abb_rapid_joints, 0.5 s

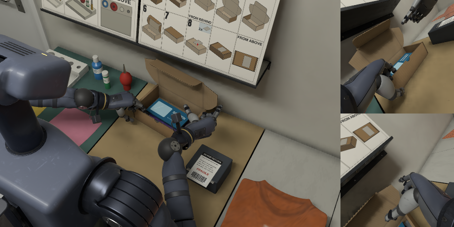R joints 6 20 -32 114 137 55 -37, 581 -144 187, 86 46 -21, 47 -88 0, 71, tips 15 -12 123, 15 105 124, 6 43 74, -10 40 66, -21 39 59. L joints 39 49 -72 100 31 -14 30, 533 102 51, 26 -34 -90, -69 59 -42, 24, tips 14 -20 124, 15 -74 126, 7 -43 75, -10 -40 66, -21 -39 60. Torso joints 748. Base. Camera -189 -482 1135, 56 34 -76, 50 -87 -2
T_ROB_R: MoveAbsJ [6.5,19.7,-32.4,113.8,136.8,55.2,-36.9], vmax, fine, tool0;
T_ROB_R: g_MoveTo 70.8;
T_ROB_R: Set_thumb [14.8,-11.8,122.9];
T_ROB_R: Set_index [15.0,104.8,124.0];
T_ROB_R: Set_middle [5.8,43.2,74.1];
T_ROB_R: Set_ring [-9.5,39.7,66.3];
T_ROB_R: Set_little [-21.4,39.4,59.2];
T_ROB_L: MoveAbsJ [39.4,48.9,-72.1,100.5,31.3,-13.8,30.3], vmax, fine, tool0;
T_ROB_L: g_MoveTo 24.3;
T_ROB_L: Set_thumb [14.5,-19.6,124.3];
T_ROB_L: Set_index [15.4,-74.4,125.6];
T_ROB_L: Set_middle [6.7,-43.4,74.5];
T_ROB_L: Set_ring [-9.8,-40.3,66.2];
T_ROB_L: Set_little [-21.0,-38.8,60.0];
Set_torso [748.4];
Set_base [0.0,0.0,0.0];

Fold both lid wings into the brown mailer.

T_ROB_R: Set_thumb [14.9,-11.9,122.9];
T_ROB_R: Set_index [15.1,104.5,124.2];
T_ROB_R: Set_ring [-9.5,39.8,66.5];
T_ROB_R: Set_little [-21.1,39.5,59.0];
T_ROB_L: MoveAbsJ [37.3,49.0,-70.2,102.2,29.5,-15.0,30.9], vmax, fine, tool0;
T_ROB_L: g_MoveTo 23.8;
T_ROB_L: Set_thumb [14.6,-19.6,124.3];
T_ROB_L: Set_index [15.8,-73.1,125.9];
T_ROB_L: Set_middle [6.6,-43.1,74.0];
T_ROB_L: Set_ring [-9.9,-40.4,65.8];
T_ROB_L: Set_little [-20.8,-38.7,60.0];
Set_base [0.1,0.0,0.0];
